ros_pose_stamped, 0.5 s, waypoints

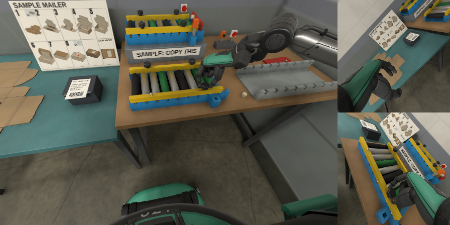R 462 -214 945, 0 1 -100, 82 57 0, 6, tips 2 32 124, 28 62 126, 7 44 69, -10 42 62, -22 41 56. L 274 559 1063, 1 0 -100, -98 19 -1, 46, tips 15 -16 124, 24 -78 126, 7 -77 125, -10 -40 66, -22 -39 59. Base. Head -10 45. Camera 152 -14 1243, 57 -12 -82, -17 -98 3
right_pose: {position: {x: 0.4622, y: -0.2144, z: 0.9450}, orientation: {x: -0.461, y: -0.887, z: -0.001, w: 0.003}}
right_gripper: {position: 0.0061}
right_thumb: {thumb_x: 0.0024, thumb_y: 0.0322, thumb_z: 0.1244}
right_index: {index_x: 0.0281, index_y: 0.0621, index_z: 0.1260}
right_middle: {middle_x: 0.0067, middle_y: 0.0445, middle_z: 0.0691}
right_ring: {ring_x: -0.0097, ring_y: 0.0419, ring_z: 0.0620}
right_little: {little_x: -0.0218, little_y: 0.0410, little_z: 0.0557}
left_pose: {position: {x: 0.2739, y: 0.5592, z: 1.0628}, orientation: {x: -0.635, y: 0.773, z: -0.004, w: 0.003}}
left_gripper: {position: 0.0461}
left_thumb: {thumb_x: 0.0152, thumb_y: -0.0163, thumb_z: 0.1243}
left_index: {index_x: 0.0244, index_y: -0.0777, index_z: 0.1258}
left_middle: {middle_x: 0.0065, middle_y: -0.0770, middle_z: 0.1251}
left_ring: {ring_x: -0.0097, ring_y: -0.0400, ring_z: 0.0660}
left_little: {little_x: -0.0216, little_y: -0.0387, little_z: 0.0593}
base: {forward: 0.0000, left: 0.0000, turn_left: 0.000}
head: {pan: -0.174, tilt: 0.784}

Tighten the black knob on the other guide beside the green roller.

right_pose: {position: {x: 0.4620, y: -0.2147, z: 0.9449}, orientation: {x: -0.461, y: -0.887, z: -0.001, w: 0.003}}
right_gripper: {position: 0.0000}
right_thumb: {thumb_x: 0.0191, thumb_y: 0.0382, thumb_z: 0.1216}
right_index: {index_x: 0.0175, index_y: 0.0560, index_z: 0.1230}
right_middle: {middle_x: 0.0066, middle_y: 0.0445, middle_z: 0.0692}
right_ring: {ring_x: -0.0098, ring_y: 0.0419, ring_z: 0.0616}
right_little: {little_x: -0.0216, little_y: 0.0409, little_z: 0.0553}
left_pose: {position: {x: 0.2740, y: 0.5591, z: 1.0629}, orientation: {x: -0.635, y: 0.773, z: -0.004, w: 0.003}}
left_gripper: {position: 0.0458}
left_thumb: {thumb_x: 0.0154, thumb_y: -0.0169, thumb_z: 0.1243}
left_index: {index_x: 0.0244, index_y: -0.0778, index_z: 0.1258}
left_middle: {middle_x: 0.0065, middle_y: -0.0769, middle_z: 0.1251}
left_ring: {ring_x: -0.0097, ring_y: -0.0400, ring_z: 0.0659}
left_little: {little_x: -0.0213, little_y: -0.0388, little_z: 0.0586}
head: {pan: -0.177, tilt: 0.784}
